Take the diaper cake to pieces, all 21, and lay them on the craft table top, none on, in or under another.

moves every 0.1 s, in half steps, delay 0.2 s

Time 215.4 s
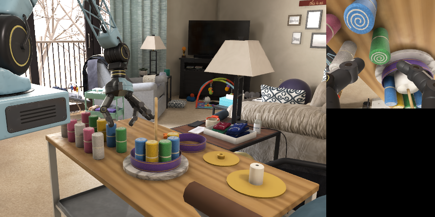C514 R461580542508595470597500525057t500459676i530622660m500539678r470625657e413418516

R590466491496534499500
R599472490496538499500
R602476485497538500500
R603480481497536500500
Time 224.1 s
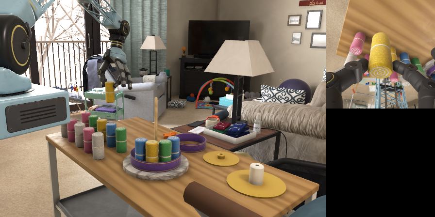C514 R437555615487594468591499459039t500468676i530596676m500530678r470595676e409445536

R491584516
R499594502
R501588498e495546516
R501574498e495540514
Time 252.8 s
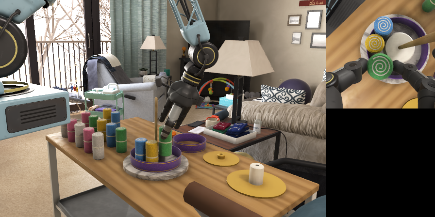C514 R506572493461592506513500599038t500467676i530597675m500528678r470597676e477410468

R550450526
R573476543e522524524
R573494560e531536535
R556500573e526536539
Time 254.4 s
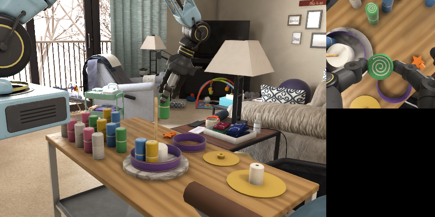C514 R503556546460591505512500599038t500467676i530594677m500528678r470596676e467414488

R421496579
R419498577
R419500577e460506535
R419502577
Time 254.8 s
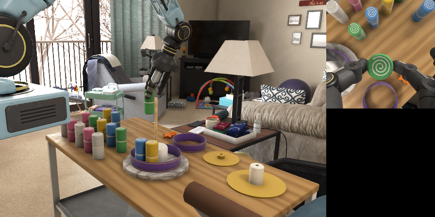C514 R488556562460591504512501599038t500467676i530594677m500528678r470596676e460414494

R419502577
R423502575
R430510570
R439526560
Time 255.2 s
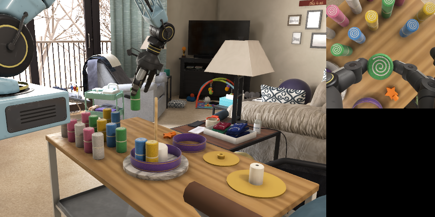C514 R472556578460592504512501599038t500467676i530594677m500528678r470596676e452416501

R462556539
R483582517
R496594505e515550538
R500588503
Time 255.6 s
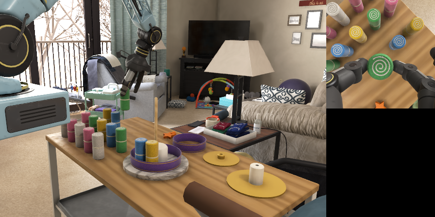C514 R459561590460592504512501599038t500467676i530594677m500528678r470596676e449421509

R500578500
R500568497
R499554494
R500540497
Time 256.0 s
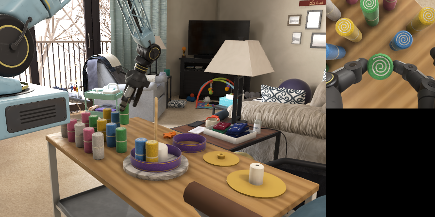C514 R459579591460591504512501599038t500467676i530594677m500528678r470596676e452431516

R501528498
R503518500
R500508500
R500502500
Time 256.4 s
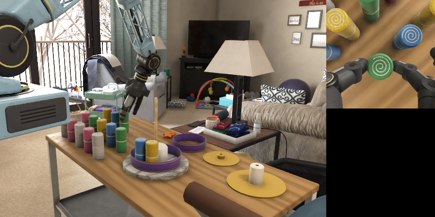C514 R459588590460591505512500599038t500467676i530594677m500528678r470596676e455437519

hold
hold
R501502498
R500504500
R500506500
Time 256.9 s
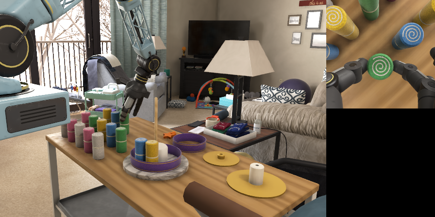C514 R459589590460591505512500599038t500467676i530594677m500528678r470596676e455437519

R500506500
R501506498
R501508498
R500508500
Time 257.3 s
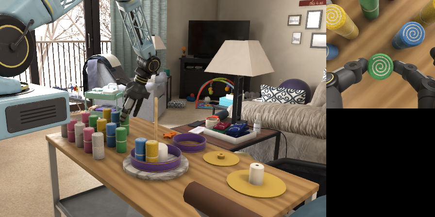C514 R459590590460591505512500599038t500467676i530594677m500528678r470596676e455438519

R500506500
R500504500
R500506500
R500500500
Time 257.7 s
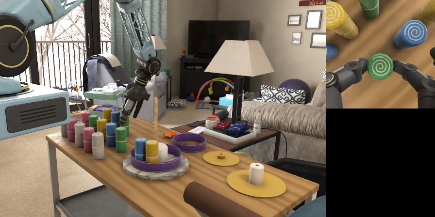C514 R459592590460591505512500599038t500467675i530594677m500528678r470596676e456439520

hold
hold
hold
hold
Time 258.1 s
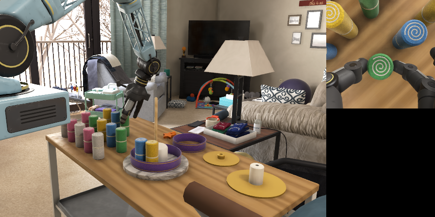C514 R459592590460591505512500599038t500467675i530594677m500529678r470596676e456439520

hold
Rm500487497r500499500
Rt500505499m500494499
Rt500499500m500499500r500501500
Rm500500499r500501500
Rt500499500m500501500
Rt500499500
Rt500498500m500501500
Rt500494500i500504498m500506500r500503498
Rt500491500i500516491m500509500r500516491
Rt500494500i500517491r500519489
Rt500497500i500516490m500504500r500519488
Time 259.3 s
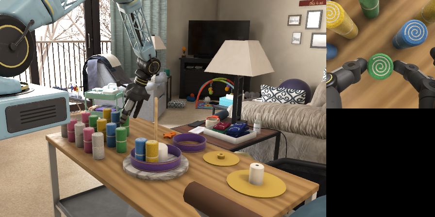C514 R459592590460591505512500599045t500464676i530595676m500532678r470596676e456439520

Ri500514490r500514490
Ri500513490r500510492
hold
Ri500506496r500503497
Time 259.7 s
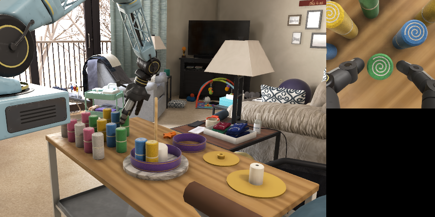C514 R459592590460591505512500599057t500458676i530614665m500539678r470618662e456439520

hold
hold
R498486499
R498472499
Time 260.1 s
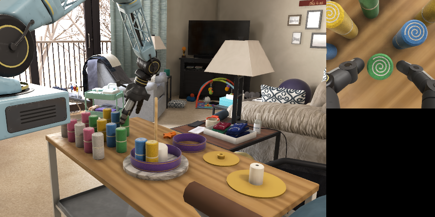C514 R459592590460591505512500599057t500458676i530625657m500539678r470624658e456439520

R498452499
R502440497
R509430491500502500500
R517430483500504500500
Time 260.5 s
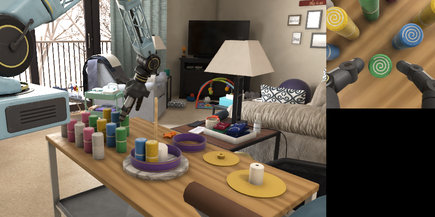C514 R459587590460591505512500599057t500458676i530623658m500539678r470624657e455436518

R536444467500510500500
R554462450498514499500
R570478434498516499500
R576484426500518500500e525472459
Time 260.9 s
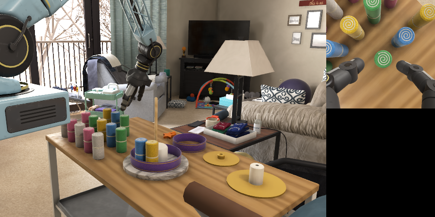C514 R462574587461592507516499599057t500458676i530623658m500539678r470624657e454426511

R577488425500518500500e526476457
R575488423498518499500e526476457
R575486423498518499500e527478456
R577484425498518499500e524478456
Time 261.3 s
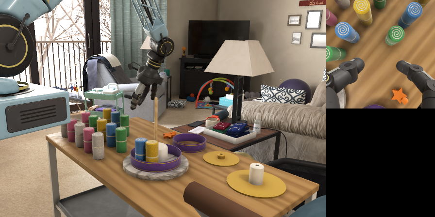C514 R475570575462592511526499596057t500458676i530623658m500539678r470624657e458420502

R577486425498518499500e523482458
R577486427498518499500e522484459
R576486426498520499500
R577488425498520499500
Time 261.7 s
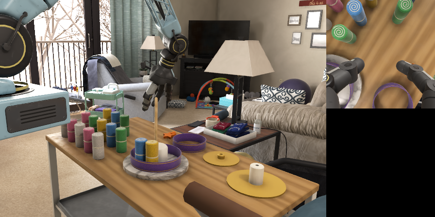C514 R492567558465592516540500592057t500458676i530623658m500539678r470624657e464416493

R575488421498520499500
R570490417498518499500
R559492412498520499500
R550494408498522499500
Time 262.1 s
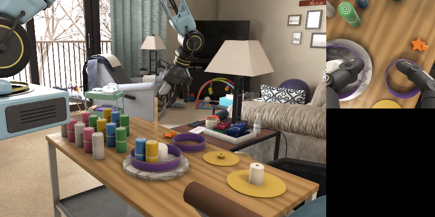C514 R507565543468593520552500585057t500458676i530623658m500539678r470624657e468413484

R541496402500524497500e506480457
R534500399497524498500
R531502399497524498500
R530500401497524498500
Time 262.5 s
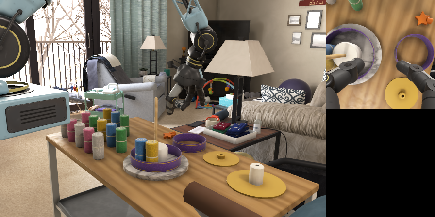C514 R518563525472593524564499577057t500458676i530623658m500539678r470624657e472410475

R518502404498522499500
R497504416498518499500
R465508435498512499500
R439510451498508499500
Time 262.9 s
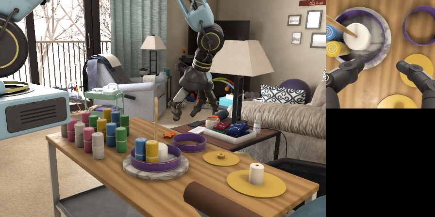C514 R523564505478594527576500565057t500458676i530623658m500539678r470624657e473406466

R415514463
R404514472
R404514480
R416514483
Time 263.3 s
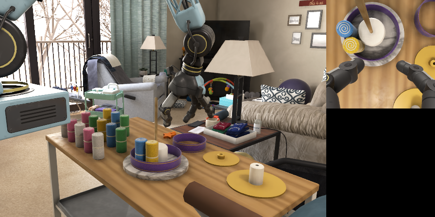C514 R513566494480594528580499559057t500458676i530623658m500539678r470624657e469401460

R443520491
R467528494
R487528498e519516514
R496522499e515514513
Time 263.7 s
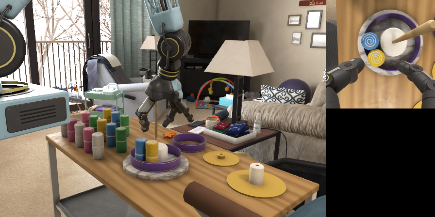C514 R497569491481594528580499560057t500458676i530623658m500539678r470624657e466398457

R499512502e509508509
Re504504501
hold
hold
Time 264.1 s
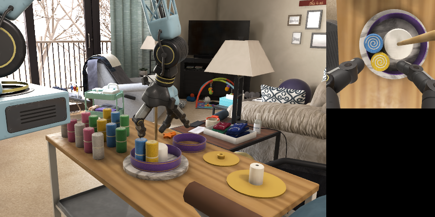C514 R495574490480594528580499560057t500458676i530623658m500539678r470624657e469401459

hold
R500508500
R501518498
R501528498
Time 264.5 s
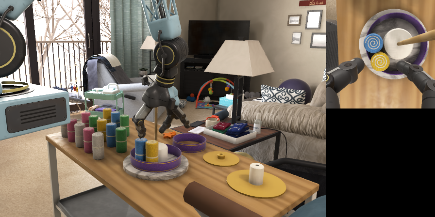C514 R495574490480594528580499560057t500458676i530623658m500539678r470624657e469401459

R500532500
R499536502
R502536501
R500532500
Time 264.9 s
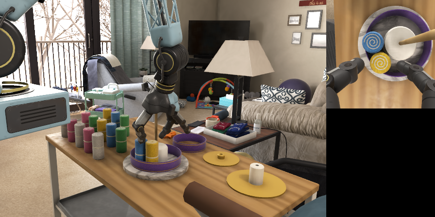C514 R495580490480594528580500560057t500458676i530623658m500539678r470624657e474404459

R501526498
R501518498
R500510500
R499504502
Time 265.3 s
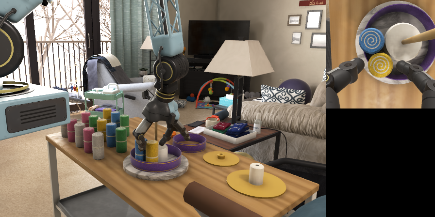C514 R495586490480594528580500560057t500458676i530623658m500539678r470624657e480409460

hold
hold
hold
Rt500503500m500497500
Rt500504500m500495500
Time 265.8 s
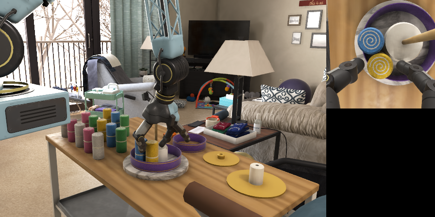C514 R495587490480594528580499560057t500458676i530623658m500539678r470624657e481410459

Rt500504500
Rt500504500m500495500
Rt500504500m500495500
Rt500504500m500495500
Rt500504500m500495500
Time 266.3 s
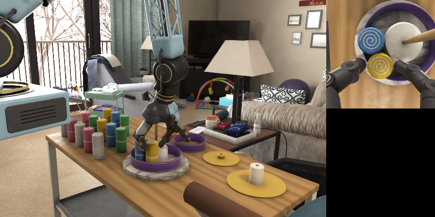C514 R495587490480594528580499560049t500462676i530623658m500534678r470624657e481410459

Rt500504500m500495500
Rt500499500m500499500
Rt500503499m500495498r500498502
Rt500507499i500497503m500489497r500493506
Rt500510498i500492506m500486496r500493506
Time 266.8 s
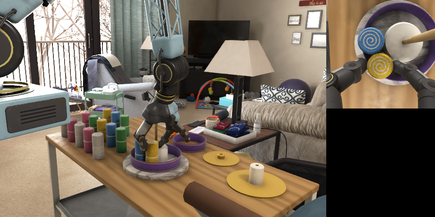C514 R495587490480594528580499560040t500466676i530623658m500529678r470624657e481410459

Ri500490508r500492506
Rt500510497i500492506m500486496r500492506
Ri500492506r500492506
Ri500492505r500492505
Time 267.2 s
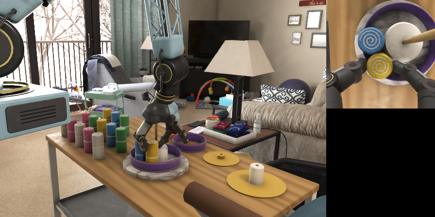C514 R495587490480594528580499560038t500467676i530616664m500528677r470618663e481410459

Ri500492505r500492505
Rt500509498i500493504r500492505
R500494500i500493504r500492505
R500486500i500494503r500492504
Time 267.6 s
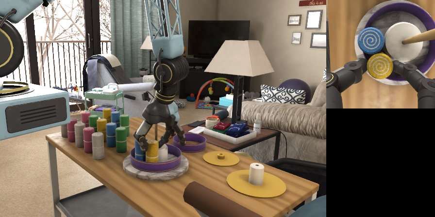C514 R495587490480594528580499560038t500467675i530607670m500528678r470608670e481410459

R500474500
R502462501i500496502
R499448502i500496502r500496501
R498438499
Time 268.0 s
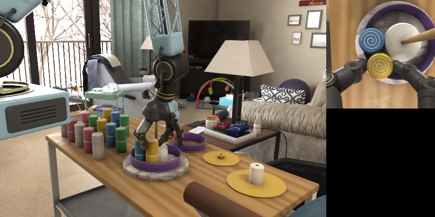C514 R495584490480594528580499560038t500467675i530600674m500528678r470598675e479408459

R497428500
R502420501
R502408501
R500398500
